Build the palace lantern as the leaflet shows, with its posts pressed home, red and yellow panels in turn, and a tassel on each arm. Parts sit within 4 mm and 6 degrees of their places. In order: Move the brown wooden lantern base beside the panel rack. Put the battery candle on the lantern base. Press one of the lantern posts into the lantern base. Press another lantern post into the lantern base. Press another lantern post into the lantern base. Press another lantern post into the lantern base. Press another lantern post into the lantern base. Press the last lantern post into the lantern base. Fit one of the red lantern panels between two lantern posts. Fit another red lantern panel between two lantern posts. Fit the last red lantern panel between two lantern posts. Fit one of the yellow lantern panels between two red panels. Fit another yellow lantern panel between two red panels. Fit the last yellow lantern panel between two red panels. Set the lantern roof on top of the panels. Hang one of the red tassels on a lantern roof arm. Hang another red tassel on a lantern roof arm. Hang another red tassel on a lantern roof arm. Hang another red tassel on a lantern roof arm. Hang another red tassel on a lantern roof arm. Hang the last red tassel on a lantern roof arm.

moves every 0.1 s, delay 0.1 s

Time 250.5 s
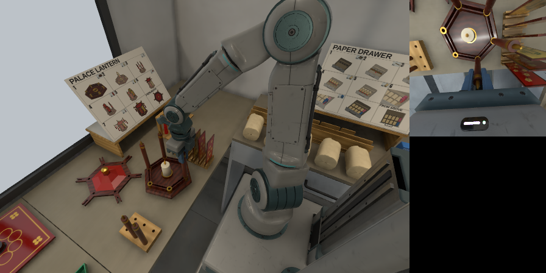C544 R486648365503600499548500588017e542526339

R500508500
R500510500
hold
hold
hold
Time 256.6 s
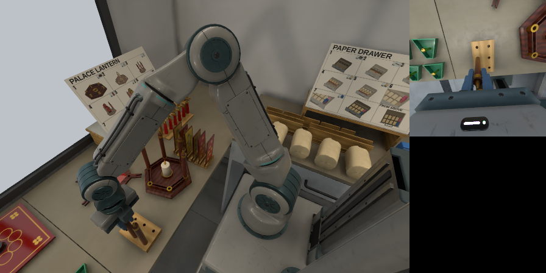C544 R447653307503600499548500588017e506539343

R501474506
R503472513
R503476526e522492507
R502484537
R501493546
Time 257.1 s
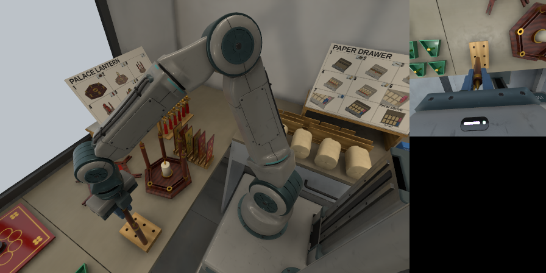C544 R448641312502600499548500588017e515534343

R501498548
R501500547
R501500545
R501500541e507503516
R502502538
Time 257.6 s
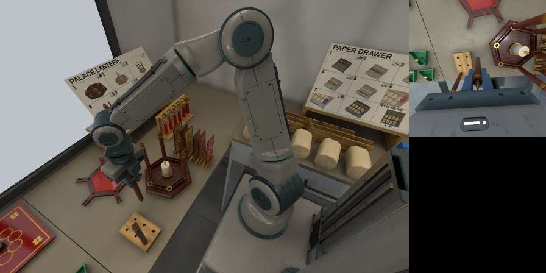C544 R449639335503600498548500588017e522534349

R502504536
R502506534
R501505526
R502505518
R501503508
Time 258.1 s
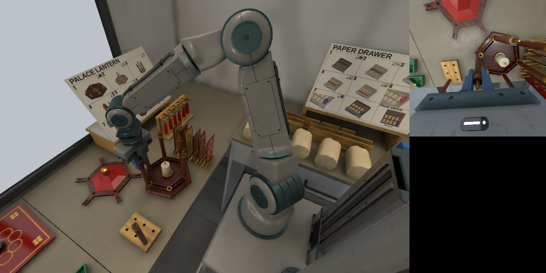C544 R450641353503600498548500588017e524536356

hold
R500499500
hold
hold
R500503500
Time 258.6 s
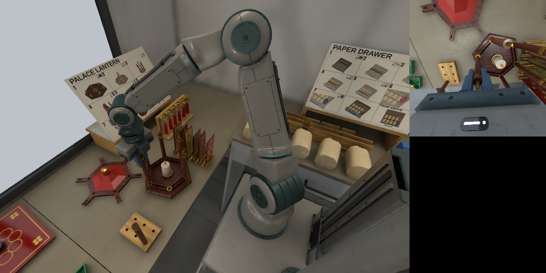C544 R451642355503600499548500588017e525536357

R500505500
R500507500
R499508501
R499509501
R500509500
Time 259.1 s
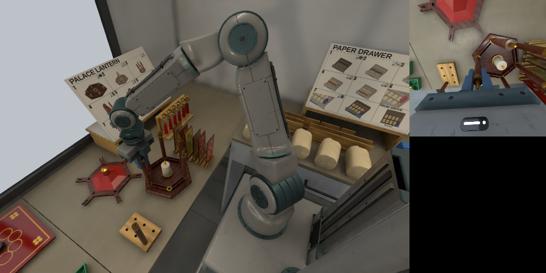C544 R450645355503600499548500588017e523537358

R500509500
R500509500
R500508501
R501507501
R500507501
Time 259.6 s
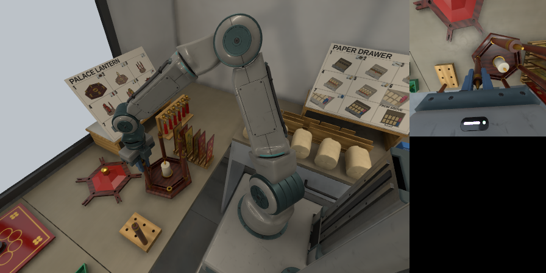C544 R451649355503600499548500588017e521538360

R499509501
R499510501
hold
hold
R500507501500500500514
R500504501500500500509
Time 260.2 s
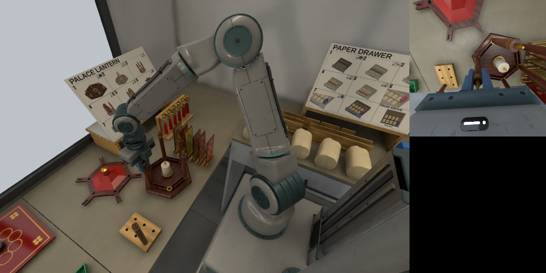C544 R451649355502600499548500588017e521539360

R500501501
R500494499
R500485499500500500500e506497499
R499476500
R500466501
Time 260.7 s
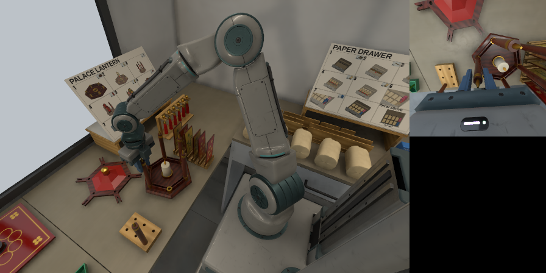C544 R450646355503600499548500588026e522538359

R501463500
R501470498
R501482494
R502493480
R502498465
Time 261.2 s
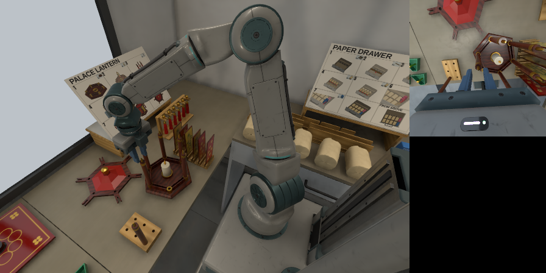C544 R451633354503600499548500588026e528533353

R505500451e499494483
R506500445
R507500446
R506500450
R506501454
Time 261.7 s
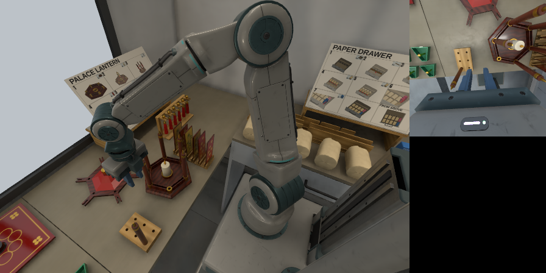C544 R453632329503600499548499588026e527530344

R506503456
R507506456
R508508457
R506507466
R505505476e492502498
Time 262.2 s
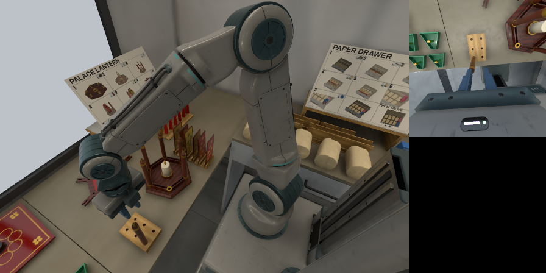C544 R456635306503600499548499588026e524529337

R502502488
hold
hold
hold
R500507501
R499514501
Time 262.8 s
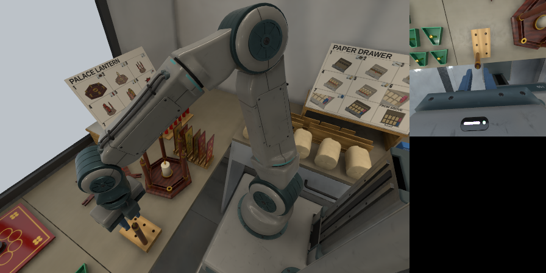C544 R457636302503600499548500588026e522530336

R499522501
R500527501
R501530500
R500528501
R499523500
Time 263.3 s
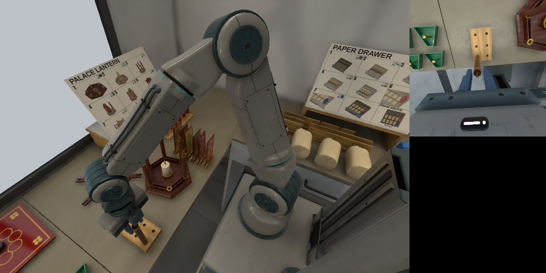C544 R457647302503600499548500588026e515533339

R500516500
R500508499
R500503500
hold
R500500500500500500493
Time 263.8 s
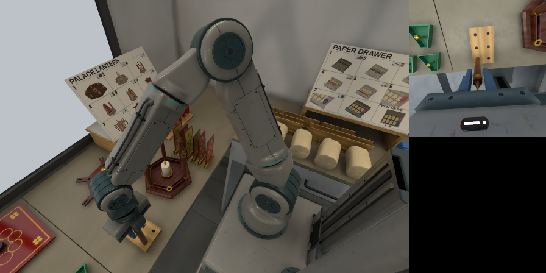C544 R456654302503600499548500588026e510536339

hold
hold
hold
R500500500500500500481
hold
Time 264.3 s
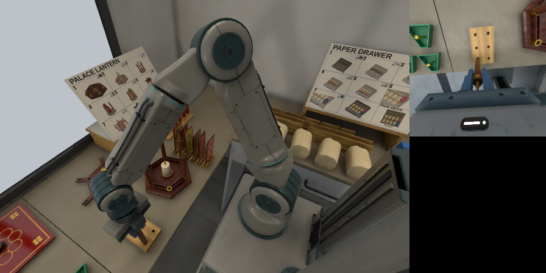C544 R456654302503600499548500588017e510536339

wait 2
R500496500
R500492500
R500486500
R500481502e513495502
R503474508
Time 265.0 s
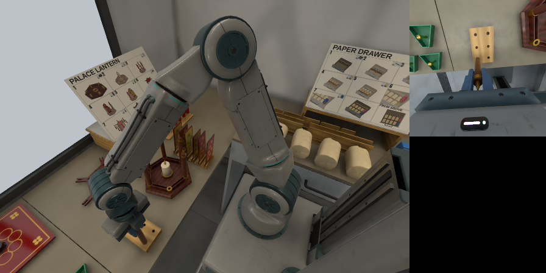C544 R456651302503600499548500588017e512535339

R507471516
R511475527
R513484536
R513492544
R512496546
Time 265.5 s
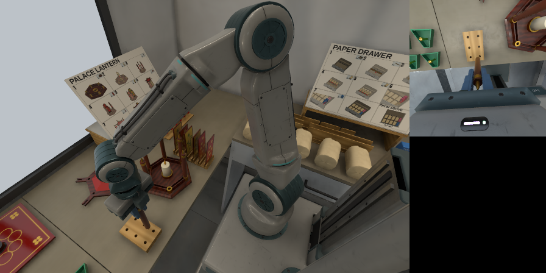C544 R460640312502600499548500588017e526529338

R511499546e518496504
R511500544
R511502541
R511504538
R511506535
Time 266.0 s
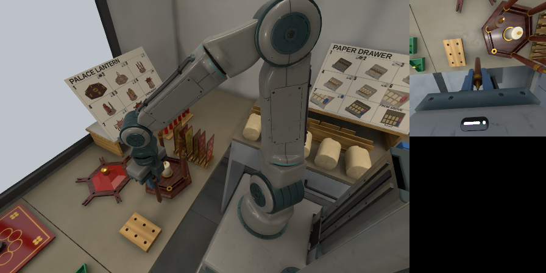C544 R466639334503600498548500588017e536527338

R511507533
R509506525
R506504517
hold
R501500502
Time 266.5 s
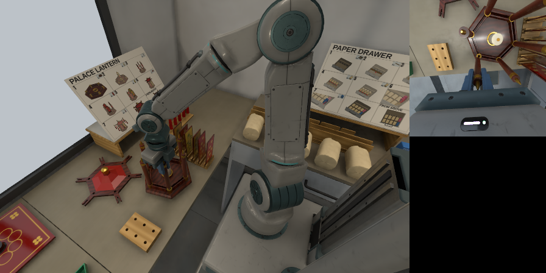C544 R471642349503600499548500588017e539527341

R500500500
hold
hold
R498502501
R497504501
R498506502
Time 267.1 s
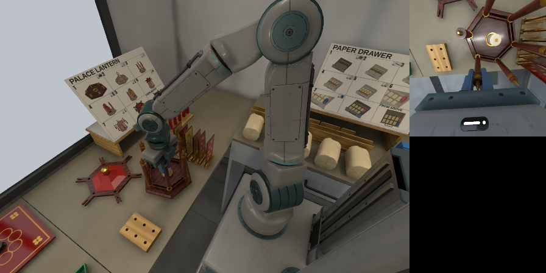C544 R471642349503600499548500588017e538527342

R499507501
R500508500
R500508500
R501508501
R500508500e497504510
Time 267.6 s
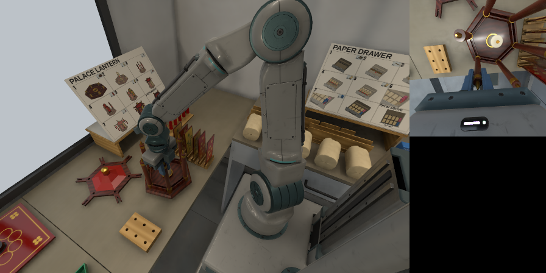C544 R471646350503600499548500588017e536529345

R500509500
R500509500
R500508500
R500509500
R500510500
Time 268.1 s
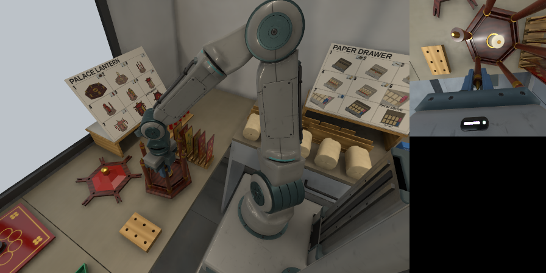C544 R471649350503600499548499588017e534530349

hold
hold
hold
R500505500499500499515
R501502500499500499509
R500500500500500500500
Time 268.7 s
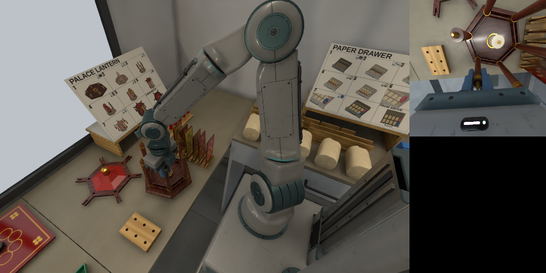C544 R471649350503600499548500588025e534530349

R501494499
R500485499500501500500
R500475500500502500500
R500464499500503500500
R500460498500504500500
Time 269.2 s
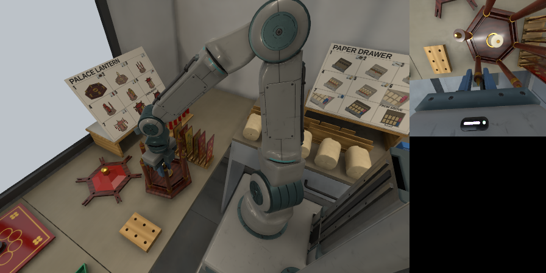C544 R471644350503600499549500587026e537528345

R500470500500508500500
R502483503500512500500
R505492508499516500500
R508494512499518500500
R511495515500519500500
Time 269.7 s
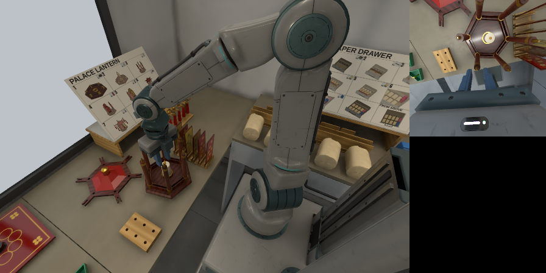C544 R472632350502600498563500578026e542525331

R513496517500519499500
R515497519500519499500
R516498521500519500500
R518499522500520500500
R519500522500520500500
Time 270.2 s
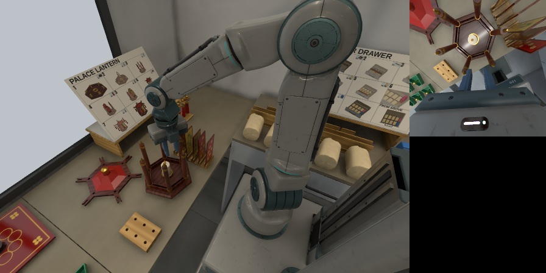C544 R478630358502600497585500553026e544524325

R519500521500519500500
R518500520501519500503
R518500519501519500500
R519501519500519499496
R520501519500519499500
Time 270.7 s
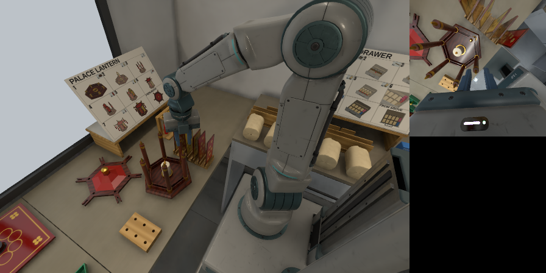C544 R487630368500600497598500521029e545524322

R520501519500519500500
R521502520500519500500
R522502520500519500500
R523503521500519500500
R523503521500519500500
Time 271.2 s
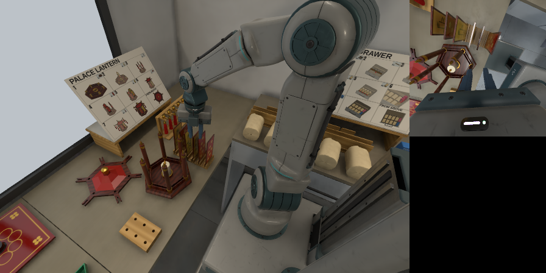C544 R498630378500600496599500487025e546524323

R523508520500519499500
R522512519500519499500
R518515515500515500500
R513513510501511500500
R507509505
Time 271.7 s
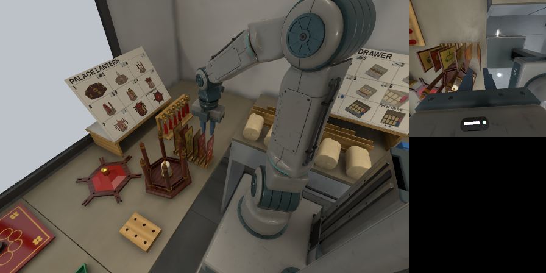C544 R508635387499600496590499456025e548524329

hold
R500500500500500500500
hold
hold
R501504500
R501509500500500500503
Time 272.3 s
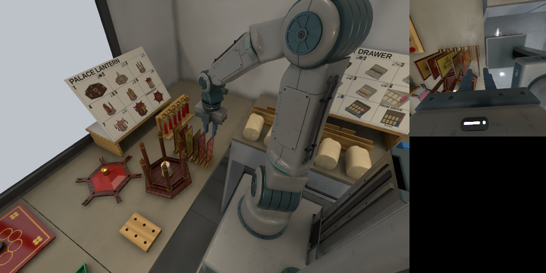C544 R510637388499600497588499452025e548524331

R501515501
R501519501500500500495e505503520
R500521501
R500520501
R499516500
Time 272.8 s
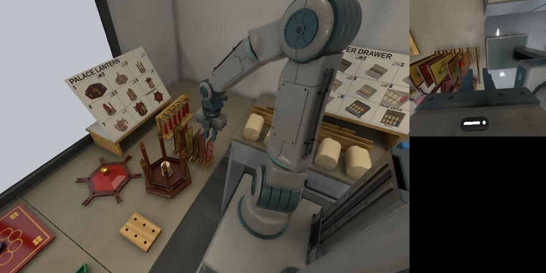C544 R510646388499600497588499452022e550525338

R500511499
R500506500
hold
hold
R500499500500500500489
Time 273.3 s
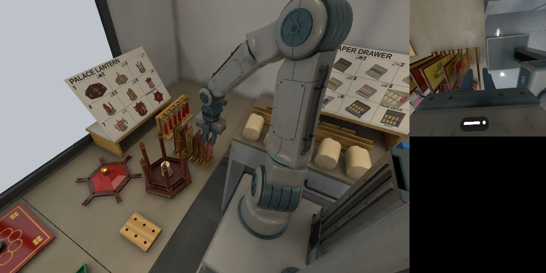C544 R510650388499600497588499452022e550527344

hold
hold
R499500500500500500496
hold
R499499500
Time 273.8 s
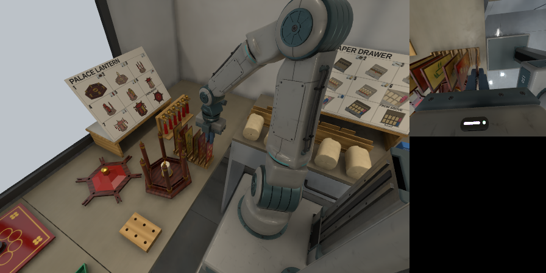C544 R510650388499600497588499452005e550527343

hold
R500500500500500500495
hold
hold
R500500500
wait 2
R500497500
